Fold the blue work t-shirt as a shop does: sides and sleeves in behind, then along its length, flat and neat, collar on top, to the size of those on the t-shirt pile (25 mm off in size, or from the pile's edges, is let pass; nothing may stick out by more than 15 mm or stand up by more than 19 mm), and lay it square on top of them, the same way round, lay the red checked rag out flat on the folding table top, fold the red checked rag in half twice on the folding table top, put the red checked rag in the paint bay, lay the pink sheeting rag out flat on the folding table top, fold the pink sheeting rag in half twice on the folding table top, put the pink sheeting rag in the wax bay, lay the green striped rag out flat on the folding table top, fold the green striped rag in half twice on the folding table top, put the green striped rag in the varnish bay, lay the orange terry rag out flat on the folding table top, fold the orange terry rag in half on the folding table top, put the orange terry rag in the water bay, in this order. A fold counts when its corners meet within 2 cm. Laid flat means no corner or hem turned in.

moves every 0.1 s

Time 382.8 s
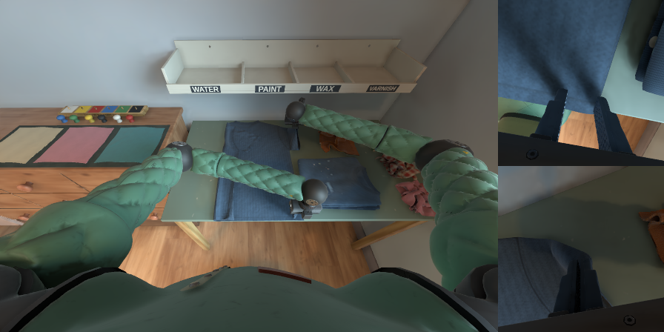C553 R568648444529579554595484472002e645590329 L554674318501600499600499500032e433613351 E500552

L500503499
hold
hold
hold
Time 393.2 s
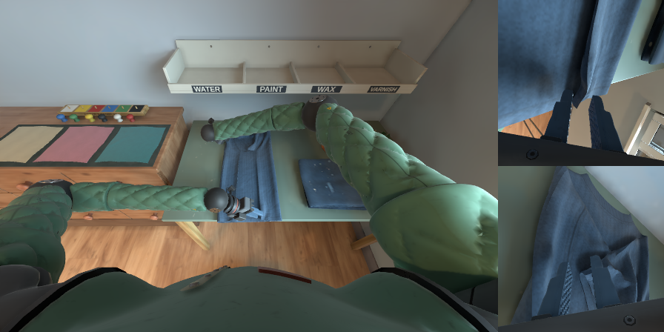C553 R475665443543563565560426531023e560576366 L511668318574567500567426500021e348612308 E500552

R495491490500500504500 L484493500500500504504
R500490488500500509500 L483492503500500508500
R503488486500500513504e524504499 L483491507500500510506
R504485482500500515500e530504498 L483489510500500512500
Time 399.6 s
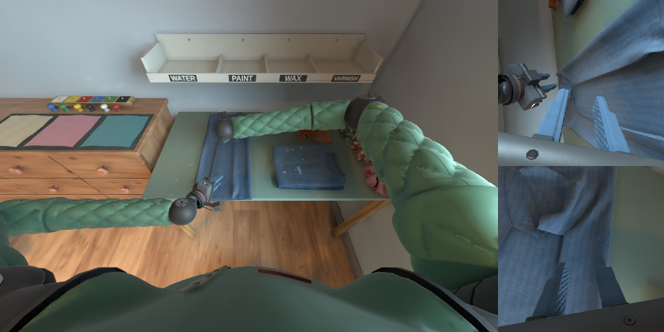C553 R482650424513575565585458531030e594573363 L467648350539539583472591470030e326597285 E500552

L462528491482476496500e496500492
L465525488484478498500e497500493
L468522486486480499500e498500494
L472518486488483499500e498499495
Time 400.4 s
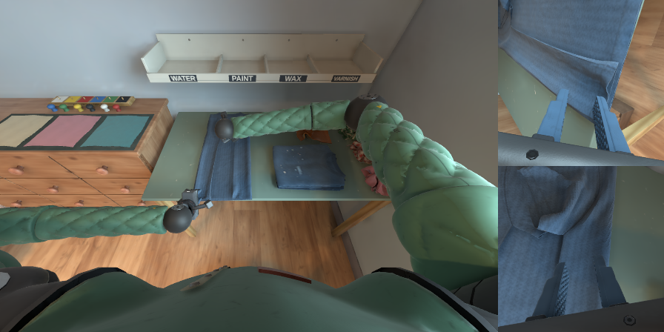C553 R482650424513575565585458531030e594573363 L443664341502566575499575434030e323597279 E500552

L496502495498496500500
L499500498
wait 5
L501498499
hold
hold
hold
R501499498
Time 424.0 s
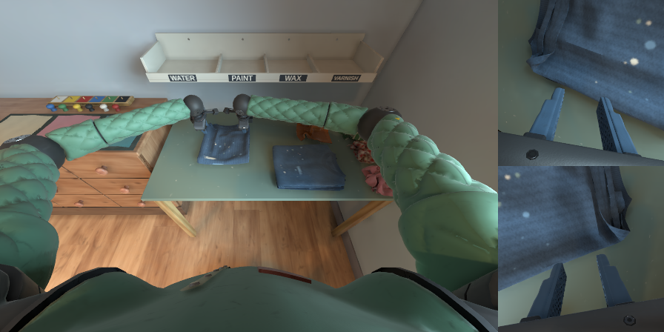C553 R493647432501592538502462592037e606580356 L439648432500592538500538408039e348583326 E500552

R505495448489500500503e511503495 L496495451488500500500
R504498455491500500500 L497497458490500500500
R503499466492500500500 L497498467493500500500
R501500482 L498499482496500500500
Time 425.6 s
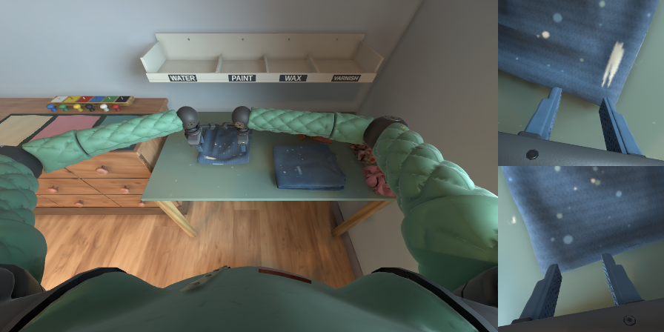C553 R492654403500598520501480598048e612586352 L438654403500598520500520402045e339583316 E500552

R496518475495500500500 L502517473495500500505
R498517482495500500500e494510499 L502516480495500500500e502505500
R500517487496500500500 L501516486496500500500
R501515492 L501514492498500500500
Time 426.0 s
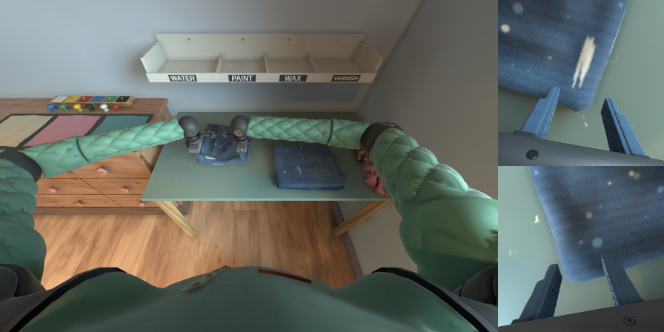C553 R491662397501599514501486599048e611590351 L438661396500599514500514401050e338585314 E500552

R501515493499500500505 L501514494
R500511495 L501510496
R500507497 L501507497
R501502499
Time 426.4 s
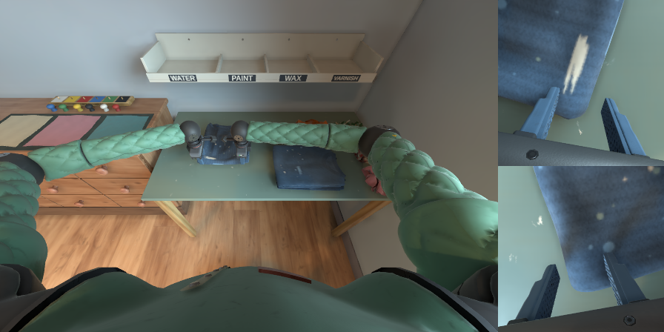C553 R491666395501599513501487599053e611593350 L438666394500599514500514401050e338587313 E500552

R501500499500500500497
hold
hold
hold
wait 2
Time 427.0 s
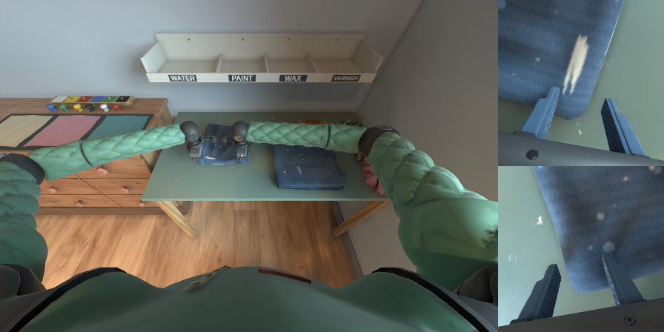C553 R491667395501599513501487599050e611594350 L438666394500599514500514401050e338587313 E500552

R501502500 L500502499
R501505500 L500506499
R501508499 L501507499
R500508499 L502506499
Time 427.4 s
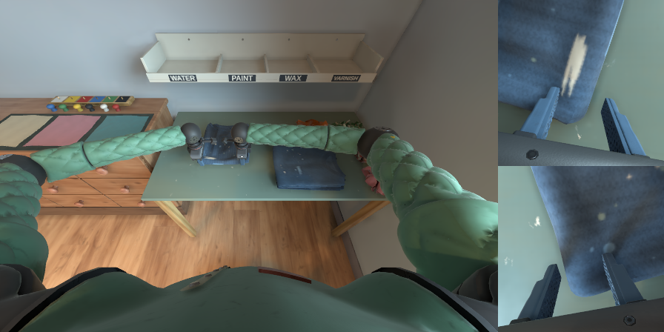C553 R491670395501599513501487599050e611595350 L438669394500599514500514401050e339588313 E500552

R500508499 L501507499
R500507499 L501507499
R501506499 L501507499
R501505499 L501506499
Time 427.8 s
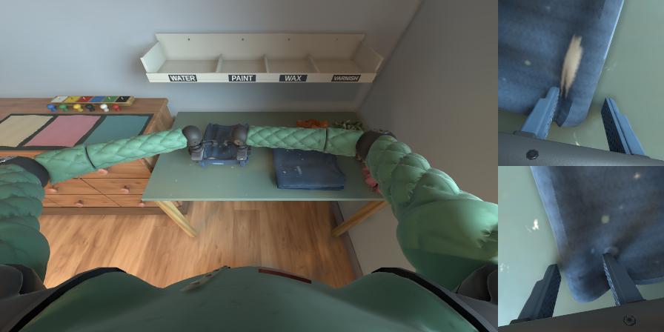C553 R491673396501599513501487599050e610597349 L438673394500599514500514401050e339590313 E500552

R501503499 L500504499
R500501499
hold
hold
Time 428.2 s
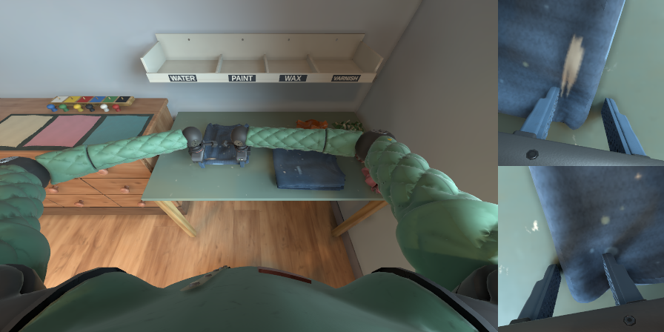C553 R490673396501599514501486599050e609597349 L438673395500599514500514401050e339591313 E500552

R501500501500500501494 L501500501499500500494
R501500502500500501486 L501500503499500500486
R502500503 L501500503
R502500503500499500481 L501500502500500500490
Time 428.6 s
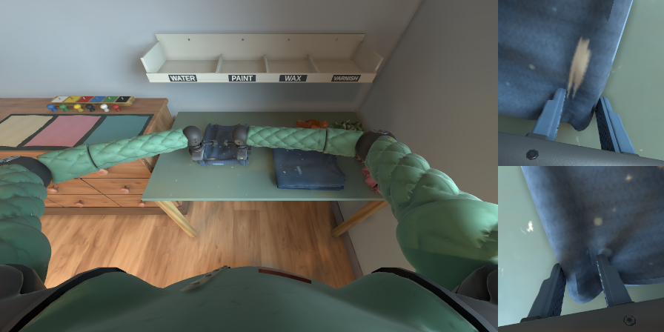C553 R491673397500599514501486599030e610597349 L438674396500599514500514401029e340591314 E500552

R501501503 L500500503
R501501503499500500490 L500501503500500500490
R501501503 L500500504500500500490
R501502503499500500490 L500501503499500501490
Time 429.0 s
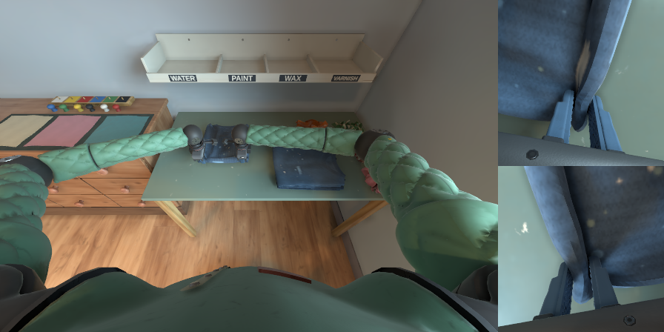C553 R490673399500599514501486599015e609597350 L438673398500599514500514401013e340591315 E500552

R501501504 L500501503499500501491
R502501504500501500493 L501501504500500500494
R502501504 L501500504
R502501504500500500495 L501500503500500500495
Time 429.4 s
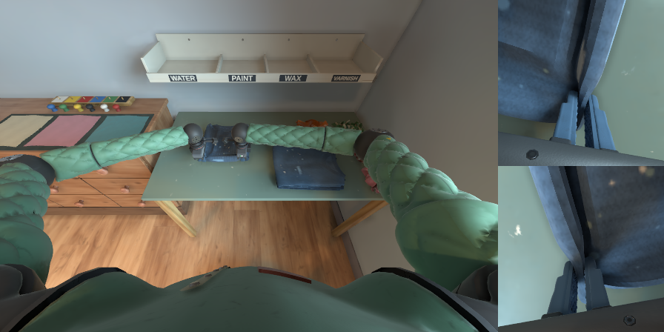C553 R490673401500599514501486599009e608597350 L438673400500599514500514401009e341591316 E500552

R502501503500500500495 L501501503500500500495
R502501502 L501501502500500500495
hold
hold
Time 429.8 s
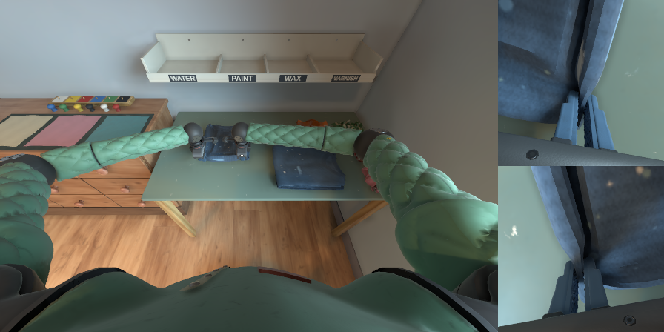C553 R490673402500599514501486599009e608597350 L438673401500599514500514401009e342591316 E500552

hold
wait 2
R502498500e496496502 L500498499e504498504
R502492500e496490502 L500492499e504492504
R502485499e496486501 L501485499e505486504
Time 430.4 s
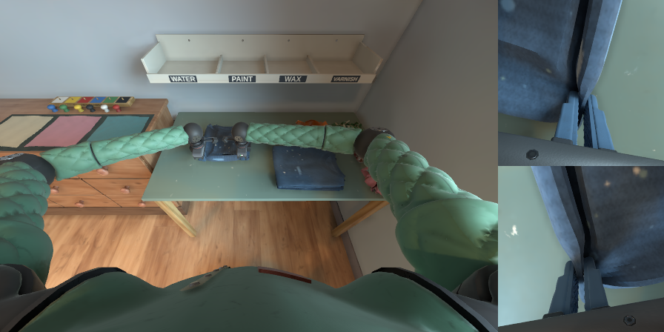C553 R491673402500599513501487599008e608596350 L438673400501599514500514401008e342590316 E500552

R502478498e496482501 L501478499e505482504
R501472498e496479502 L501471499e504479504
R501472499e496480502 L500472499e504480504
R501478499e495483501 L500478499e505484504
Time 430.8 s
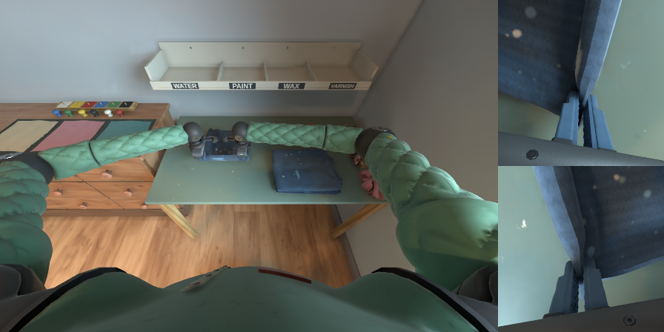C553 R491672401500599513501487599008e609595350 L438672400500599514500514401008e341589316 E500552

R501480499e495483501 L501480499e505484504
R500480499e495483501 L501479499e505483504
R501478499e495482501 L501478499e505483504
R501479499e495482501 L501479499e505483504
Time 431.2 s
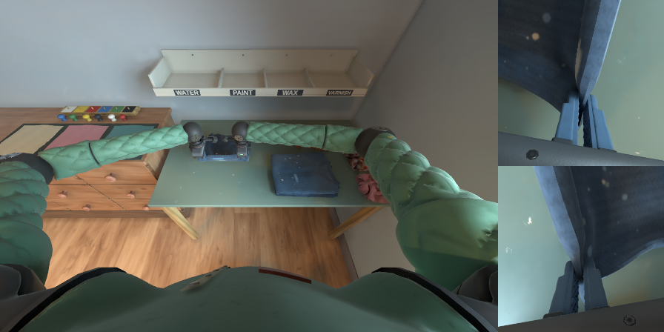C553 R491672401500599513501487599008e609595350 L438672400500599514500514401008e341590315 E500552

R501479499e495482501 L501478499e505483504
R501478499e495481501 L501477499e505482504
R501478499e495481501 L501479499e505482504
R501479498e494482501 L501479499e505482504
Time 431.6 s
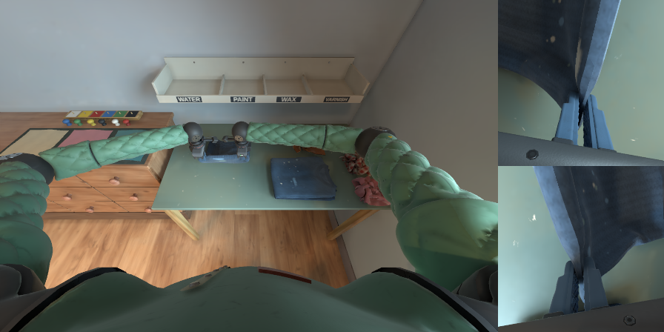C553 R491672401500599513501487599008e609595350 L438672400500599514500514401008e341590315 E500552

R501482498e494483501 L500481499e505483504
R501487499e494487501 L500487499e506487504
L501494499
R501498499
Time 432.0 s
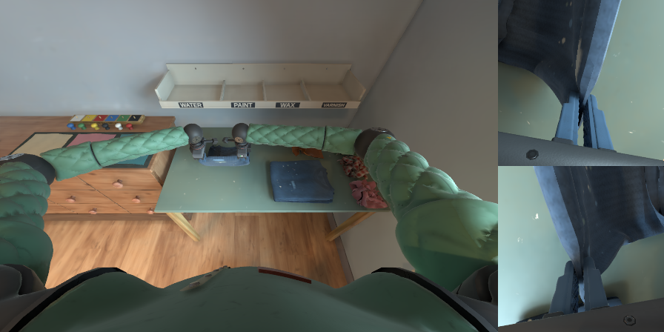C553 R491674401500599513501487599008e609596350 L438674400500599514500514401008e342591316 E500552

hold
hold
hold
hold
hold
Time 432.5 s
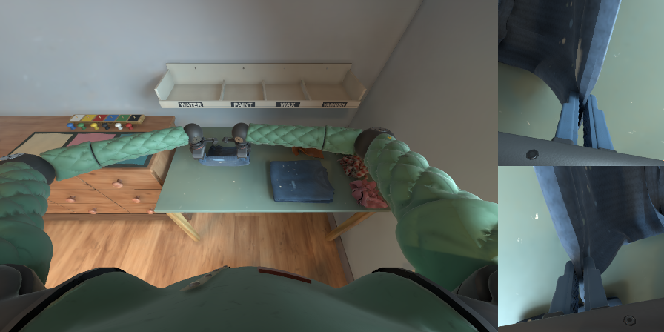C553 R491674401500599513501487599008e609596350 L438674400500599514500514401008e342590315 E500552

R501491501499500500500 L500491502499500501500
R501483504498500500500 L500483506498500501500
R501474507497500500500 L501475509497500500500
R501470508496500500500 L501471510496499500500
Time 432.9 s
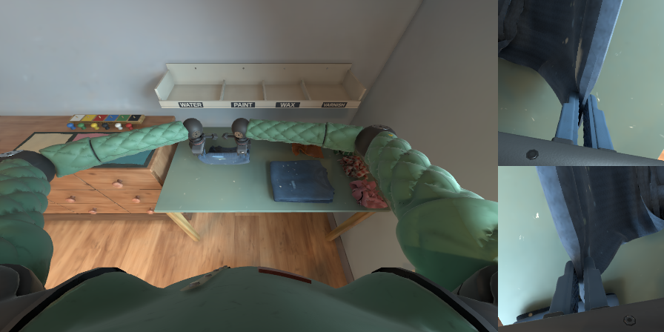C553 R491668403500599511501489599008e608593351 L438668402500599511500511401008e342588317 E500552

R501466509496500499500 L501466510496499501500
R502468507496500499500 L502466509496500501500
R502467506496500500500 L502467507496500501500
R503466505495500500500 L502466506496500500500
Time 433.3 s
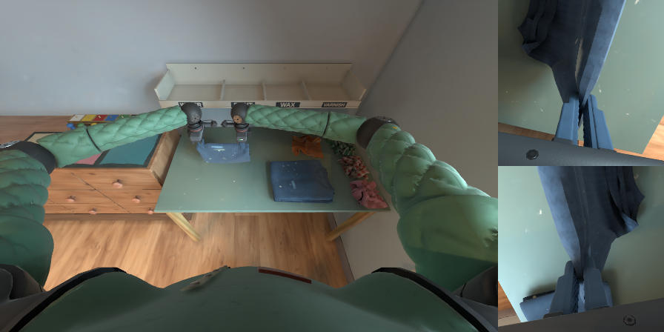C553 R491654406501600504501496600008e608587353 L439654407499600505500505400008e344583321 E500552

R503466503496499500500e494484507 L502467502496500500500e506488512
R502464502497499500500 L503465500496499500500
R504465501497499500500 L505466498497498501500
R505466500498498500500 L508465497498498501500
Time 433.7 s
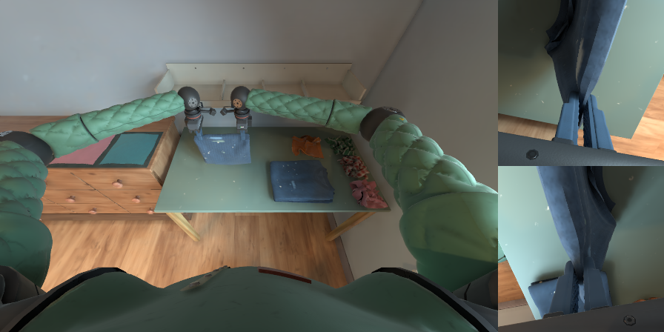C553 R492639408501600499500501600008e608579355 L440640407499600499502499400008e345577324 E500552

R508467501498497499500 L509466496498498500500
R509467502498498500500 L510466496498498500500
R510465501498498500500e501485503 L510466496498497500500
R510468499498498500500e501484503 L510468495498497500500
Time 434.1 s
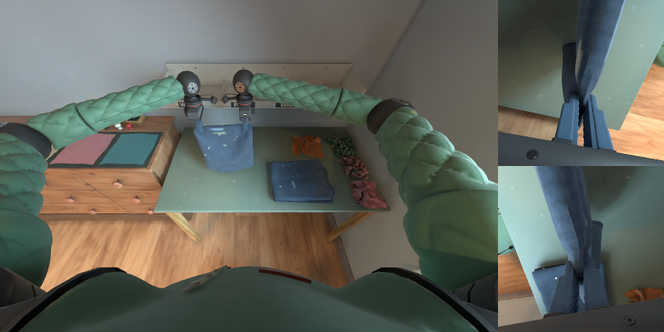C553 R495625409501600496496504600008e611573356 L443626406499600497506497400008e346573327 E500552

R509473499498498500500 L509473495
R507481499 L507480496499499500500
R505488499 L505489497
hold
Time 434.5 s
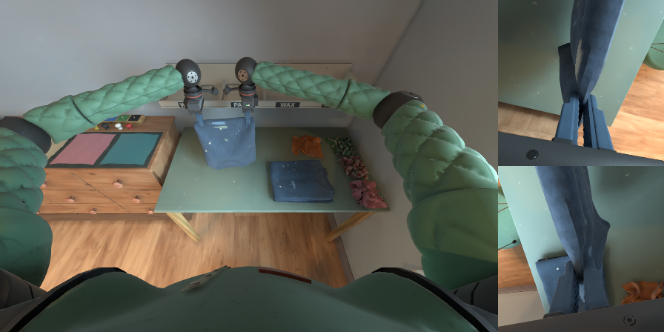C553 R498617409501600495494505600008e612568356 L446617405500600495507495400008e347570329 E500552

L501499499
R501499499500499500500
hold
hold
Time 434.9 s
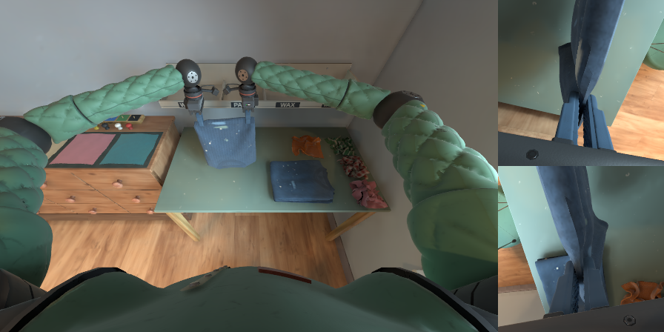C553 R498617409501600494494506600008e613568356 L446618405500600495507495400008e347570329 E500552

hold
hold
R501498498
hold
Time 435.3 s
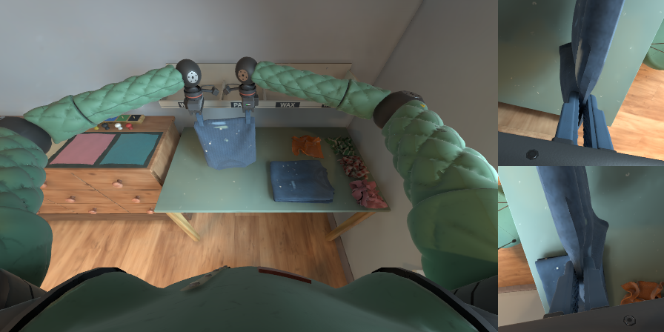C553 R498617409501600495494506600008e613568356 L446618405500600495507495400008e347570329 E500552

hold
hold
hold
hold
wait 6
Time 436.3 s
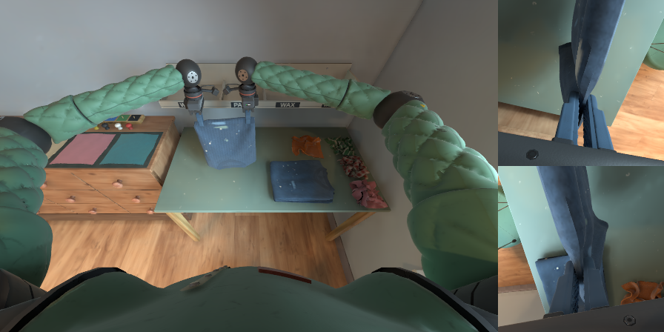C553 R498617409501600495494506600008e613568356 L446618405500600495507495400008e347570329 E500552

R507497500500498500500 L508497495500497500500
R514496501500495500500 L515496491500495500500e510501509
R522495502500492500500 L524494488500492500500e514500513
R526495503500489500500 L530493486500490500500
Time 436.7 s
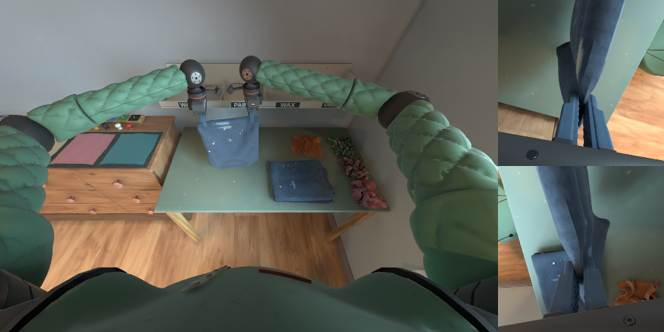C553 R503616410502600495487506599008e617567355 L452617402500600495515495401008e350570331 E500552

R527494504500489500500 L533493484500489500500
R526493504500489500500 L533493483500488500500
R525494504500489500500 L531495483500488500500
R525495504500488500500 L531496484500489500500
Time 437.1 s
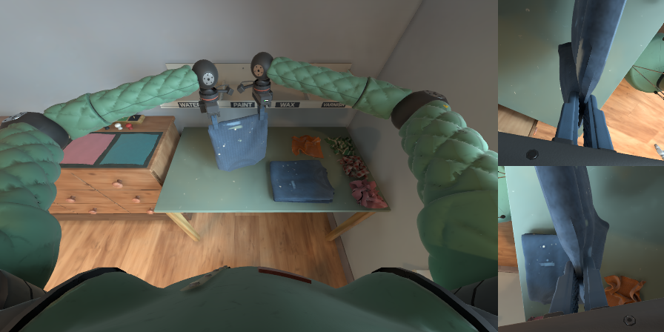C553 R514614412502600495470505595008e623565351 L465615396501600495532495405007e355572336 E500552

R526495503500488500500 L532496484500489500500
R526495503500489500500e512495494 L533496485500489500500
R525496502500490499500 L534497485499489499500
R524497501499490499500 L534498485499490499500
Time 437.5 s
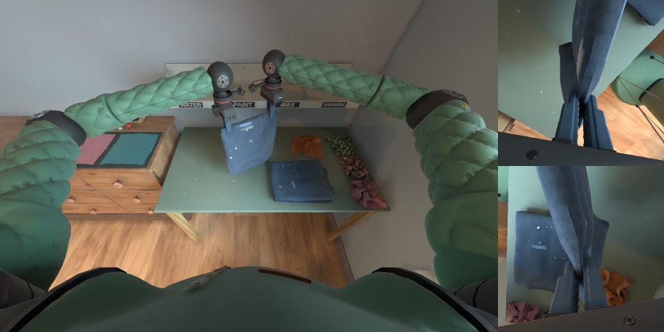C553 R525613413504600495455506589008e631563348 L479614389502600495547495412007e363574342 E500552

R524498500499490499500 L534498486499491499500e525506515
R525497500499491499500 L534497487499491499500
R523497499499491498500 L533497487499491499500
R523498499499491498500 L533498487499491498500
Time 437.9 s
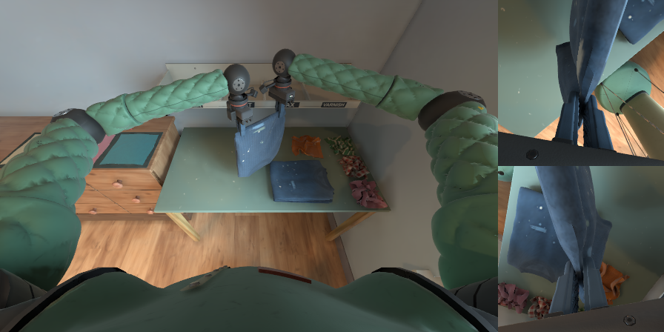C553 R536613414506600494442508581008e636562344 L494614384504600494559493419007e373577348 E500552

R522498500499492499500 L532497488499491498500
R522498501498492499500 L532498488499492498500
R522497500498491498500 L533498488499492498500
R521497500499491498500 L532498489498491499500
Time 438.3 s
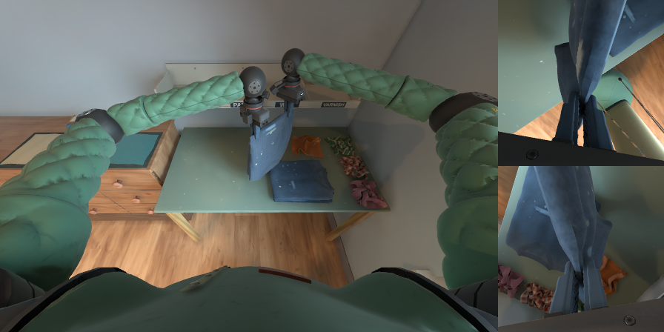C553 R546612414509599493433511573008e641561340 L509613379507599493568490428007e384580352 E500552

R521497500499491498500 L532498490498491499500e528505511
R521498500499491498500e505495497 L533498489499491498500
R520497500499491499500 L533497489499491498500
R520496500499491499500 L533496490499491498500
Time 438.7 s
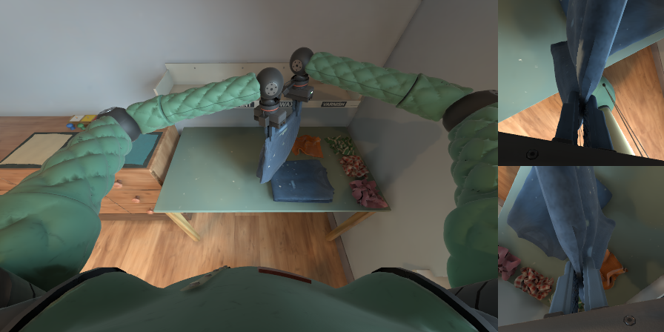C553 R555612415512599493424514563008e646558337 L523612375510599492577487438007e396581357 E500552

R520497500499491498500 L533497490499491498500
R520497500499491498500 L533499490499491498500
R521497499499491498500 L534499490499491498500
R520498498498492498500 L533498491499492499500
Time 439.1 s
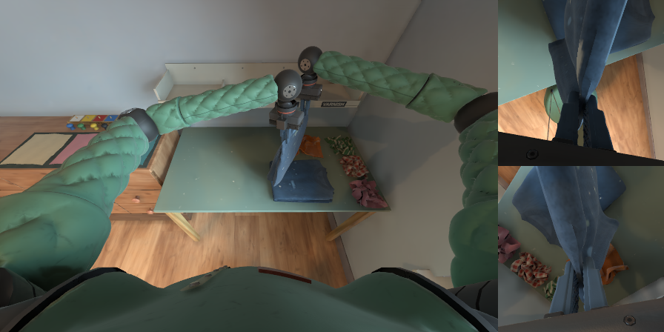C553 R565611415515599493416517552008e650557333 L538612371513599491585484449007e408584360 E500552

R520497499498492498500 L533497492499492498500
R520497499499492498500 L533497493500492497500e530503504
R520498499500492498500 L533498492500492497500
R520498498500492497500 L533497491500492497500
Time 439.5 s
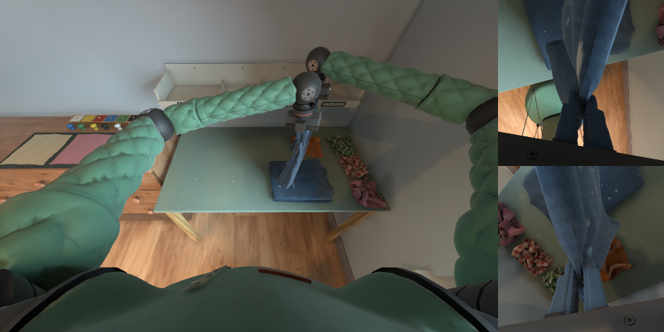C553 R574611415518598493411520541008e654556330 L553612368517598492590481460007e421586361 E500552

R520498497499492497500 L532498493499492497500
R519497497499492497500 L533498493499492497500
R519498498500492498500 L534500493500492497500
R520498498500492498500e505497495 L534500493500492497500
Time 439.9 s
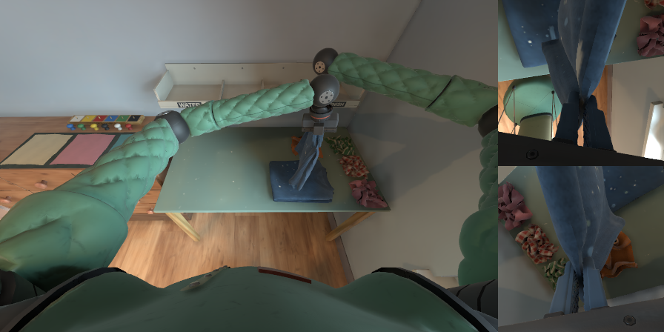C553 R583611415523597495408523530008e657555326 L568612366522597493593477471007e434588362 E500552

R521499497499492497500 L533499492500492497500
R520498496499492497500 L533499492500492497500
R519499496499492497500 L533499492499492497500
R520498497500492497500 L534498493499491497500e533502497
